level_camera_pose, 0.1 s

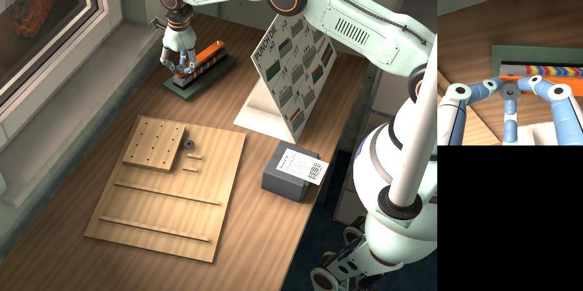R -97 1059 1228, 0 100 0, 93 0 38, 23, tips 0 -19 146, 17 10 146, -17 11 146. Base. Camera 1149, 1 75 66, 100 -1 0
R476765557500600500593500538023t500500500i500500500m500500500 B500500500

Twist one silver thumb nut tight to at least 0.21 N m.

R476765557500600500600500492008t500514494i484490491m516489491
